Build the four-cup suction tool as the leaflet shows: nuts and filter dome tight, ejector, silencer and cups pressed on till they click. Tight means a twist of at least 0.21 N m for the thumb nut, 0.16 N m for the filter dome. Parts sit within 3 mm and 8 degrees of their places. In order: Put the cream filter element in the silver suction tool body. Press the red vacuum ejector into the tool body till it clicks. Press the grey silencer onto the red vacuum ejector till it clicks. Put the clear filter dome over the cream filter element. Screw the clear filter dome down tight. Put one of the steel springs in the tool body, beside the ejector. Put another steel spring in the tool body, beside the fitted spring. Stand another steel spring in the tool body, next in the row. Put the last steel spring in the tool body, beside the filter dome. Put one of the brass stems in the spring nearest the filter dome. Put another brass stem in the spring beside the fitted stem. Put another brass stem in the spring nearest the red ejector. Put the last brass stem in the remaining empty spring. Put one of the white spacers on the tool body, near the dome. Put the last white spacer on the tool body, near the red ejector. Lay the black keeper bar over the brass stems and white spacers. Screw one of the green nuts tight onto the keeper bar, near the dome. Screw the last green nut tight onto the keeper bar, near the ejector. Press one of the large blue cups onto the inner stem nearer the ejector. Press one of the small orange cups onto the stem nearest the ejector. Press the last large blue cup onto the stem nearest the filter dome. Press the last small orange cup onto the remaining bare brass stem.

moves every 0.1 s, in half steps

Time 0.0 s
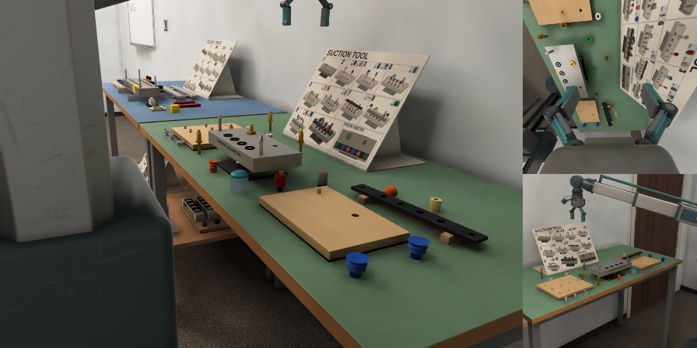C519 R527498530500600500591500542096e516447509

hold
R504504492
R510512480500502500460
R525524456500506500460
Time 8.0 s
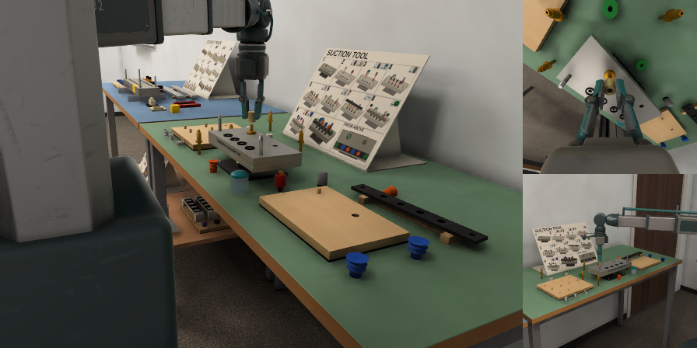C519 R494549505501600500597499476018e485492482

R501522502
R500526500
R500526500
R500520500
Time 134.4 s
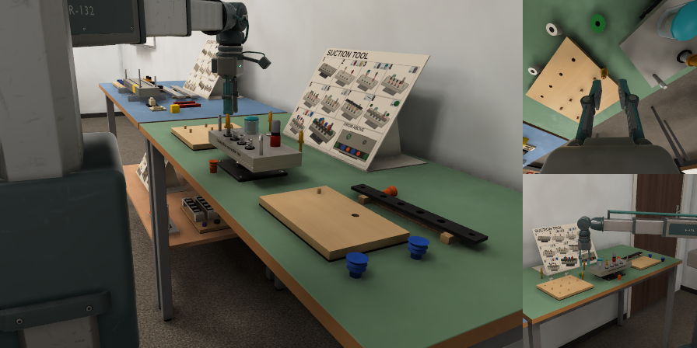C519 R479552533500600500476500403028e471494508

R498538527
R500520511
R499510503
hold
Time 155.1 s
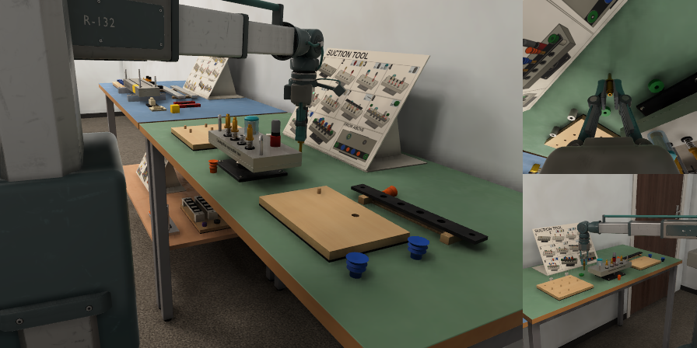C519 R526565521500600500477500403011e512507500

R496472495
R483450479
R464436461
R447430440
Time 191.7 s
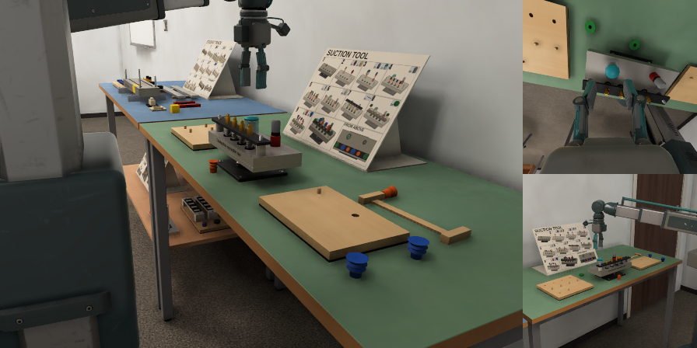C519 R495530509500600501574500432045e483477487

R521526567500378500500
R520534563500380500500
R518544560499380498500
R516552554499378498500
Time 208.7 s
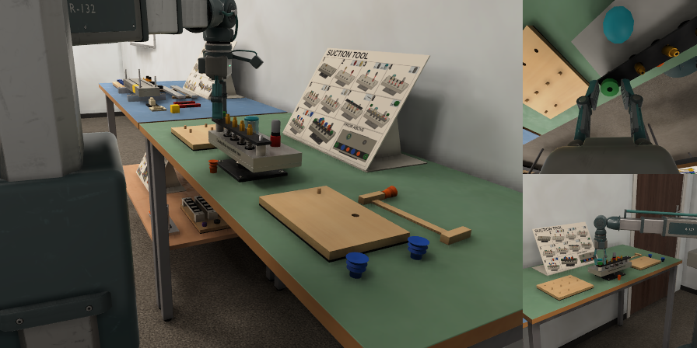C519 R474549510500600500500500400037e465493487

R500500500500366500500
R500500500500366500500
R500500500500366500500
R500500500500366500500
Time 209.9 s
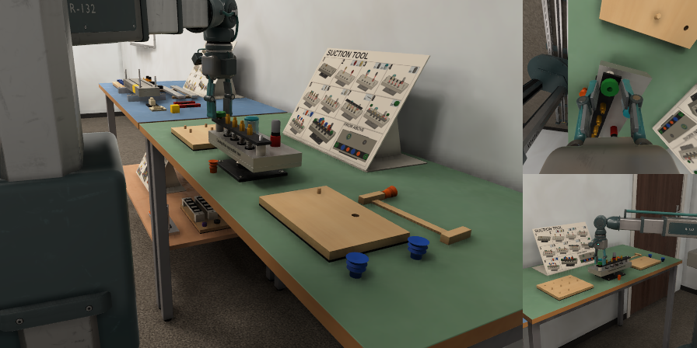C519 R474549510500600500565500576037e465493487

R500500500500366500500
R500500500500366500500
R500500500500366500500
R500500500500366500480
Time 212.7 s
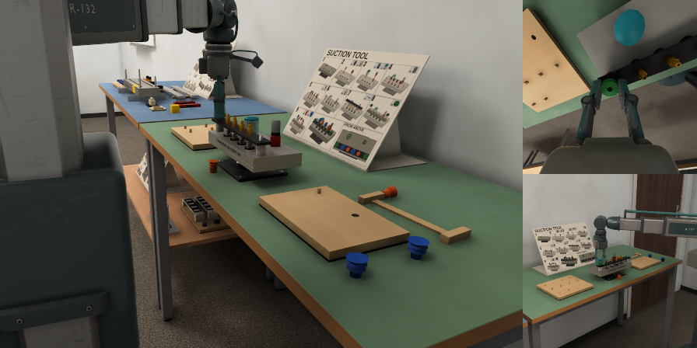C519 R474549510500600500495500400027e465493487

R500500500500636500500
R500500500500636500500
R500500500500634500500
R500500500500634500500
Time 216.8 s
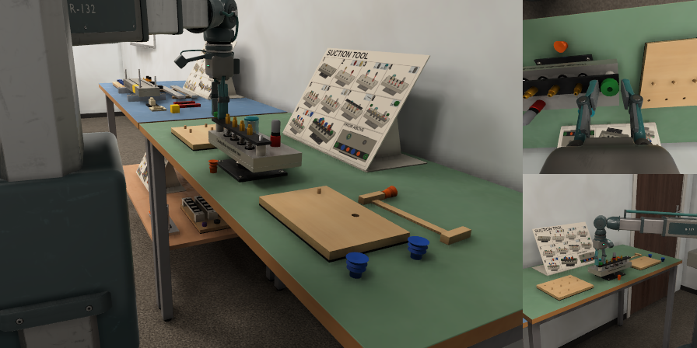C519 R474549510500600500460500591037e465493487

R500500500500456500500
R500500500500542500500
R500500500500606500500
R500500500500628500500
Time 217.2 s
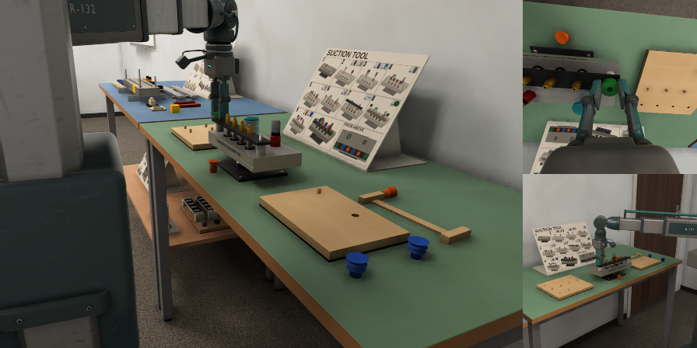C519 R474549510500600500453500588027e465493487

R500500500500634500500
R500500500500634500500
R500500500500636500500
R500500500500634500500
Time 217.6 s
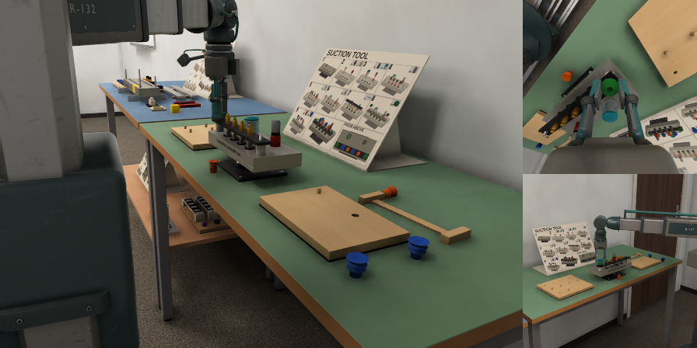C519 R474549510500600500532500595027e465493487

R500500500500634500500
R500500500500634500500
R500500500500636500500
R500500500500636500500
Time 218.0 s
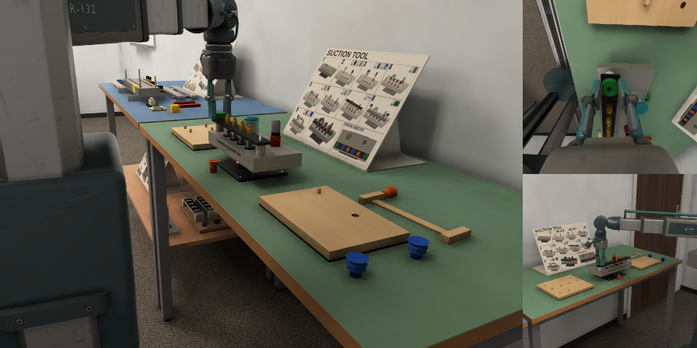C519 R474549510500600500591500541027e465493487

R500500500500636500500
R500500500500634500500
R500500500500634500500
R500500500500634500500
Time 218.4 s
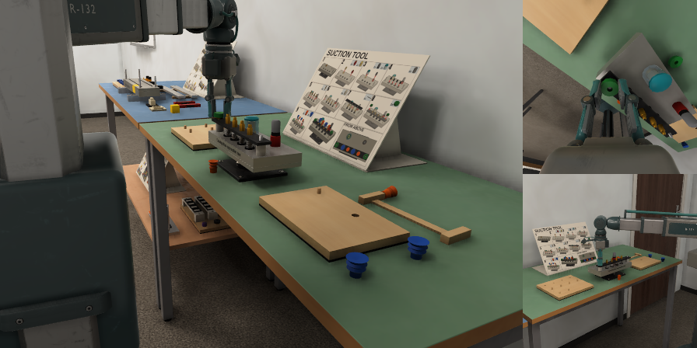C519 R474549510500600500592500462027e465493487

R500500500500634500500
R500500500500636500500
R500500500500636500500
R500500500500636500500
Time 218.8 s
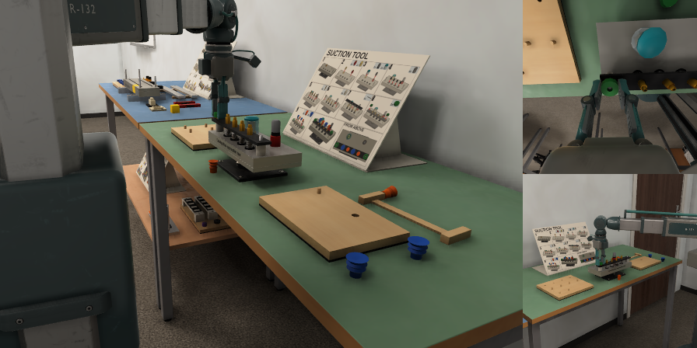C519 R474549510500600500535500406027e465493487

R500500500500634500500
R500500500500634500500
R500500500500634500500
R500500500500634500500
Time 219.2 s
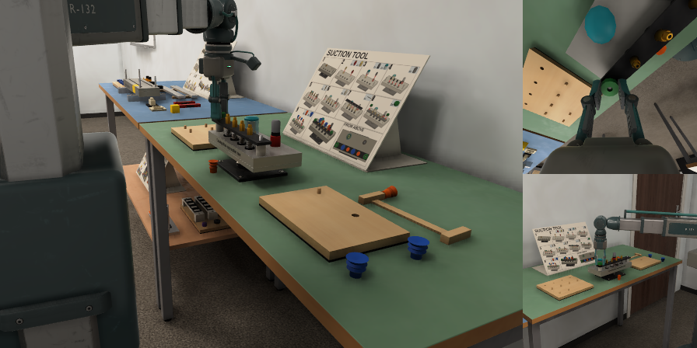C519 R474549510500600500456500410027e465493487

R500500500500634500500
R500500500500636500500
R500500500500636500500
R500500500500628500500
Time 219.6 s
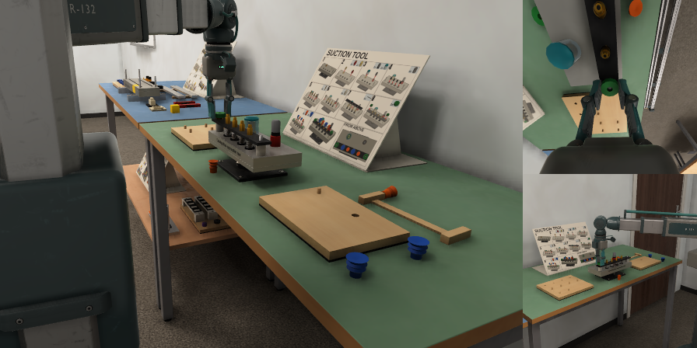C519 R474549510500600500404500471027e465493487

R500500500500590500500
hold
hold
hold
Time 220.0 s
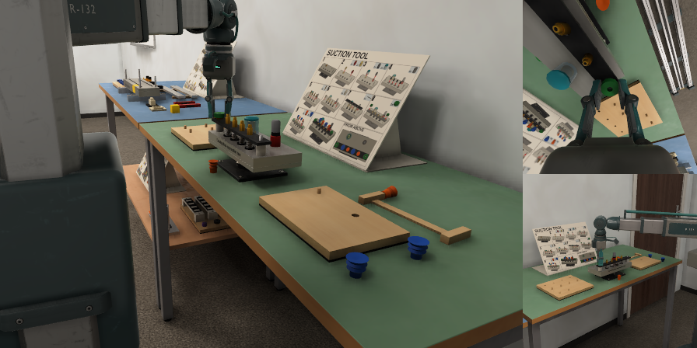C519 R474549510500600500400500510027e465493487

hold
R500500500500496500510
R500500500500486500500
R500500500500448500500
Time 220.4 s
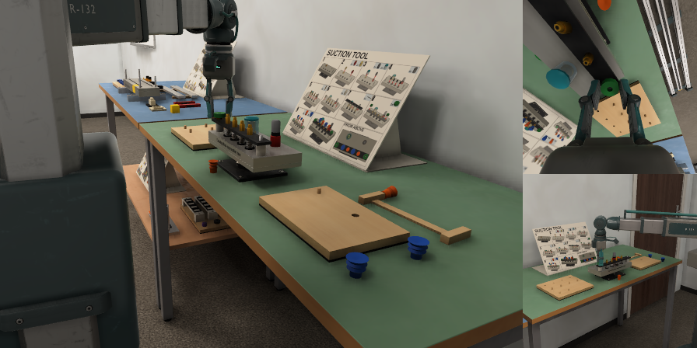C519 R474549510500600500400500504037e465493487

R500500500500408500500
R500500500500378500500
R500500500500368500500
R500500500500366500500
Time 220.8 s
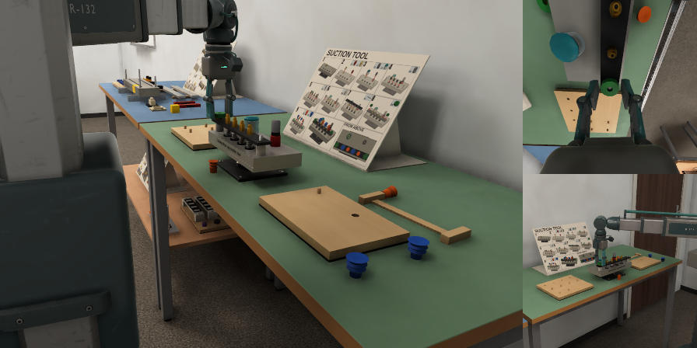C519 R474549510500600500421500438037e465493487

R500500500500364500500
R500500500500364500500
R500500500500364500500
R500500500500364500500
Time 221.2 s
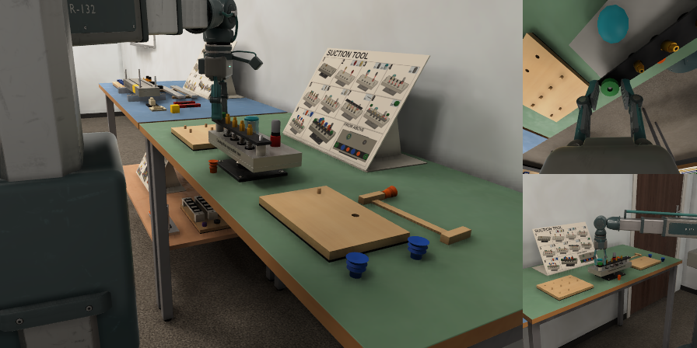C519 R474549510500600500492500400037e465493487

R500500500500364500500
R500500500500364500500
R500500500500364500500
R500500500500364500500
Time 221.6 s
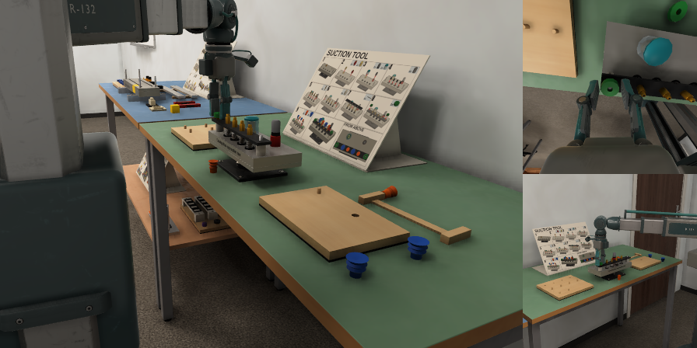C519 R474549510500600501568500427037e465493487

R500500500500364500500
R500500500500364500500
R500500500500364500500
R500500500499364498500
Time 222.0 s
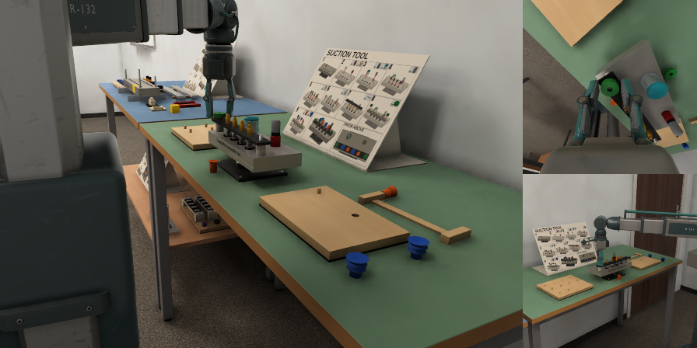C519 R474549510500600501600500500037e465493487

R500500500499364498500
R500500500500364500500
R500500500500364500500
R500500500500364500500
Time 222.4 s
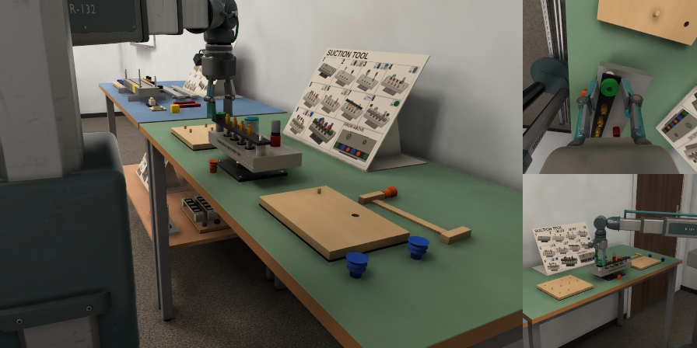C519 R474549510500600500568500574037e465493487

R500500500500364500480
R500500500500364500500
R500500500500380500500
R500500500500456500500
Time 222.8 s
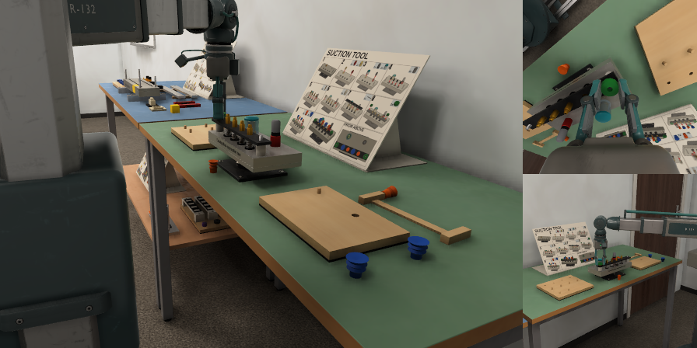C519 R474549510500600500498500600027e465493487

R500500500500544500500
R500500500500606500500
R500500500500630500500
R500500500500636500500
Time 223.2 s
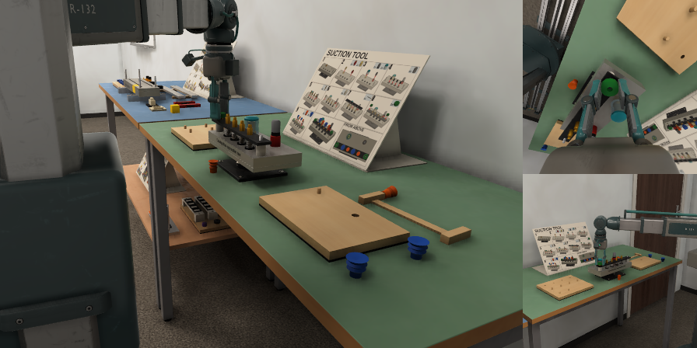C519 R474549510500600500554500584027e465493487

R500500500500638500500
R500500500500638500500
R500500500500638500500
R500500500500638500500
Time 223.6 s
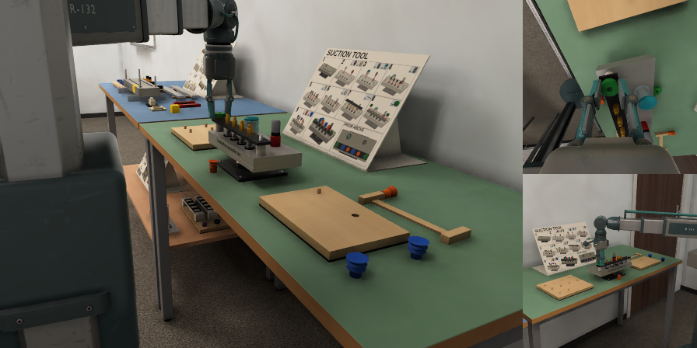C519 R474549510500600500599500517027e465493487

R500500500500638500500
R500500500500638500500
R500500500500636500500
R500500500500636500500
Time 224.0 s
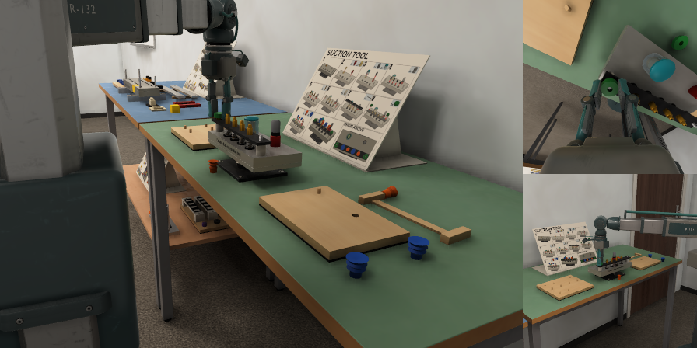C519 R474549510500600500585500447027e465493487

R500500500500638500500
R500500500500638500500
R500500500500638500500
R500500500500638500500
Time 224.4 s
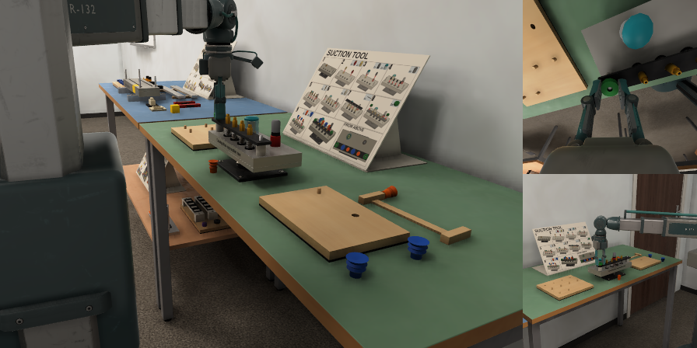C519 R474549510500600500518500402027e465493487

R500500500500638500500
R500500500500638500500
R500500500500636500500
R500500500500636500500
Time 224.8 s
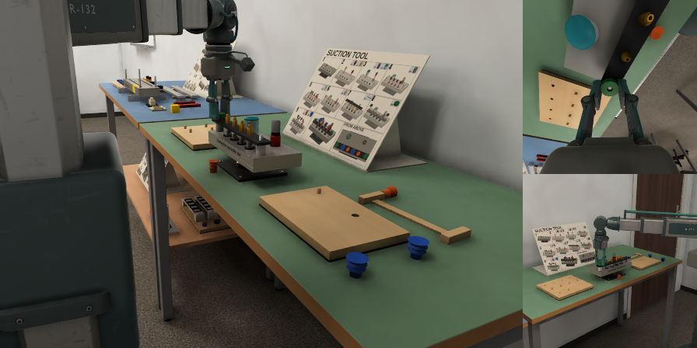C519 R474549510500600500431500427027e465493487

R500500500500630500500
R500500500500592500500
R500500500500550500500
hold
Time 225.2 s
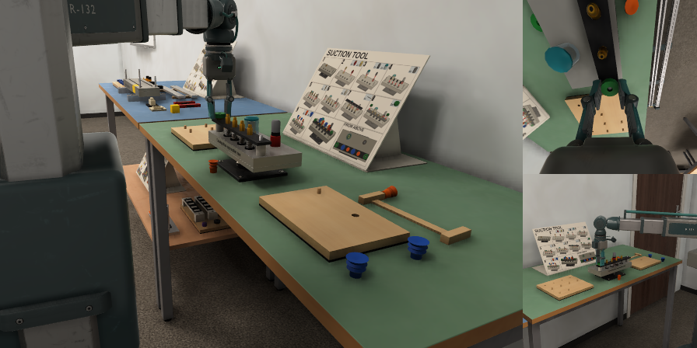C519 R474549510500600500405500468027e465493487

hold
hold
R500500500500502500510
hold
hold
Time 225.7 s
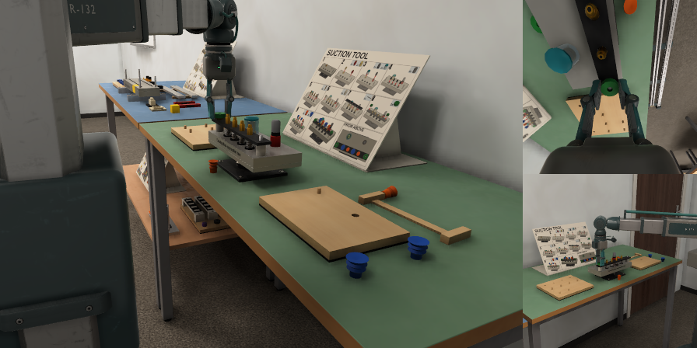C519 R474549510500600500405500469031e465493487

hold
R500498500
R500490500500498500500
R502480499500492500500
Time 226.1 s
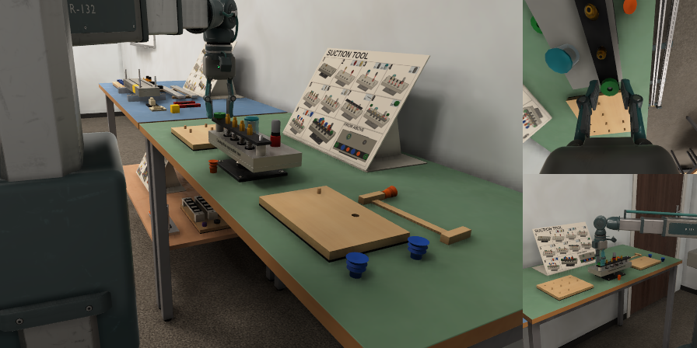C519 R474549510500600500405500470037e465493487

R506470498500466500500
R514466497500438500508
R526466494500410500500
R535470490500394500500
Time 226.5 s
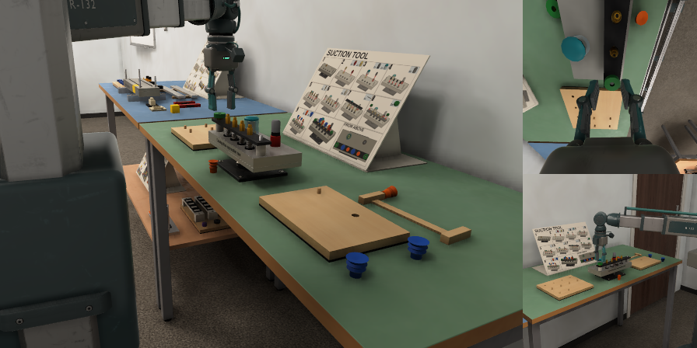C519 R476543510500600500419500442039e467488487

R540478488500384500500
R544484486500382500500
R547490487500382500500
R545492488500382500500
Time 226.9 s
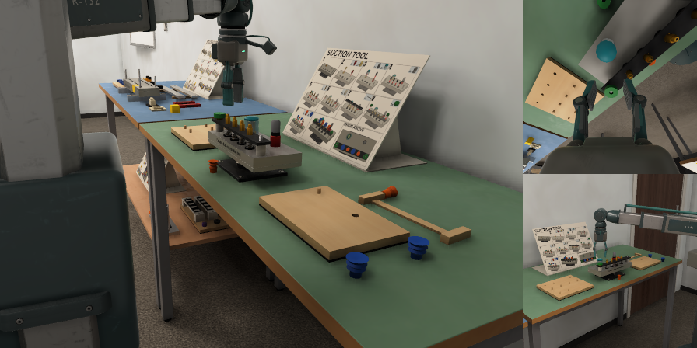C519 R484540507500600500476500403045e473485485

R545496488500380500500
R544500486500380500500
R544504486500380500500
R545506488500380500500
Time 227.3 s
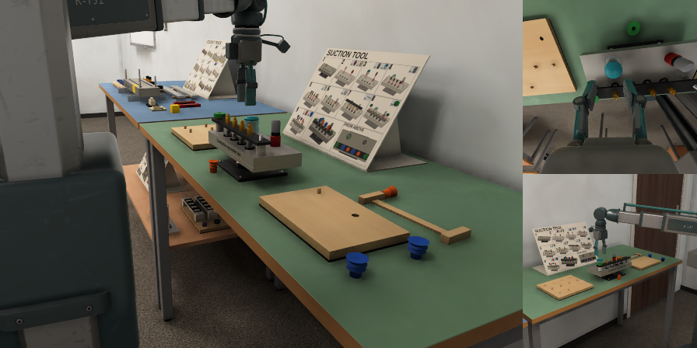C519 R492540505500600500546501411045e480485483

R543506489499380498500
R543508489499382498500
R540510488499382498500
R540514488500382500500
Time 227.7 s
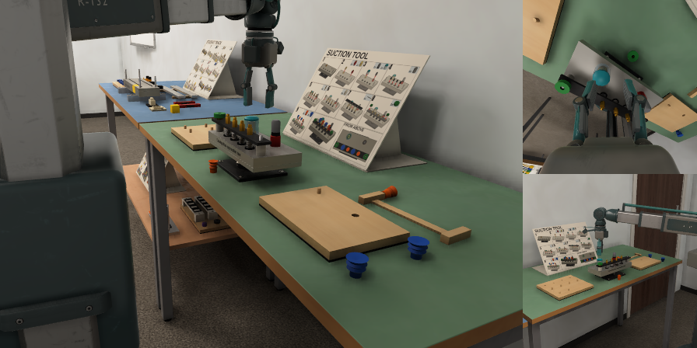C519 R499541503500600500593500464045e487486482

R540516488500380500500
R541520490500380500500
R539522490500380500500
R539526488500380500500
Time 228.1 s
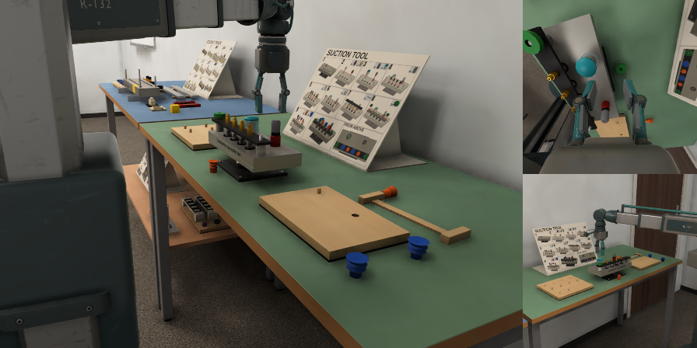C519 R507544501500600500594500535045e493489480

R535530490500380500500
R532534489499382498500
R529540492501382497500
R523546493502384499500
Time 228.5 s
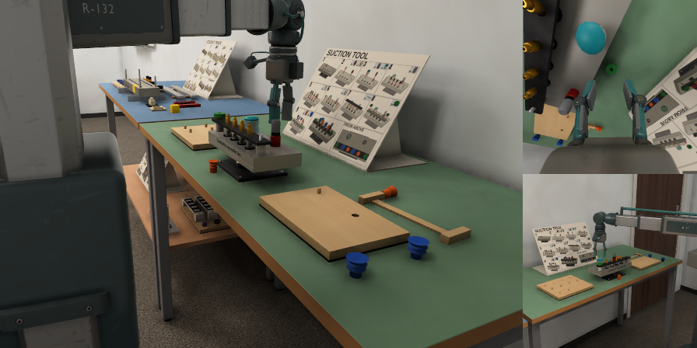C519 R512550499500600500547500588045e498494479

R516546496500400500500
R507546497500420500500
R504558498500452500500
R500568500500476500500
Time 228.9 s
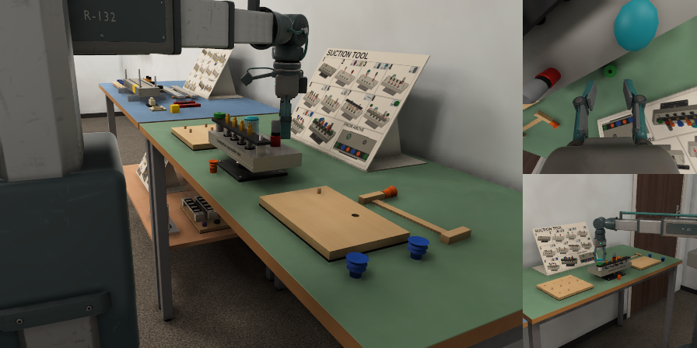C519 R514559499500600500497500600045e500501478

R500562500
R500546500
R500526500
hold
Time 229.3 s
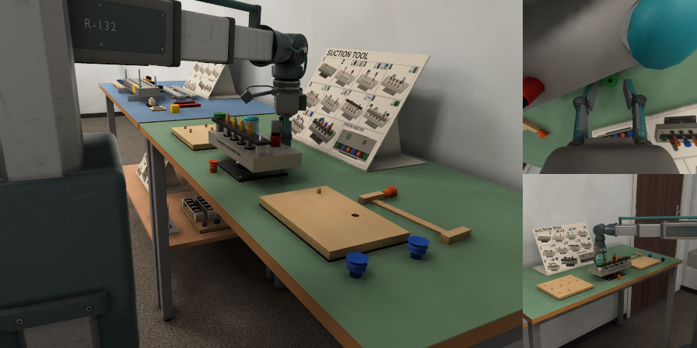C519 R514568499500600500494500600045e500509479

R500502500
hold
hold
R500506500
R500512500
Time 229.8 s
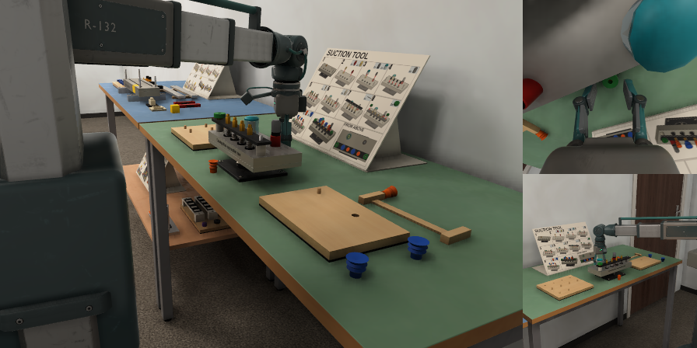C519 R514569499500600500494500600045e500510478

R500524500500498500500
R500530500
R500528500
R500520500
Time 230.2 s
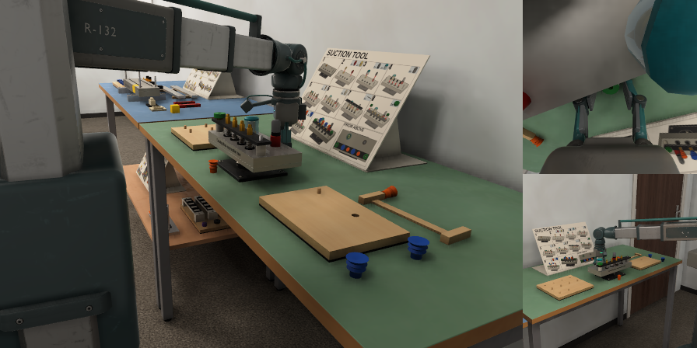C519 R514574499500600500493500600045e500514479

hold
R500504500
hold
R500500500500500500472
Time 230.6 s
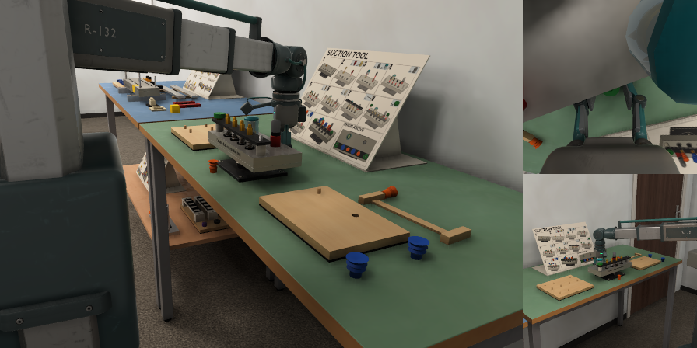C519 R514574499500600500493500600045e500515479

hold
hold
hold
hold
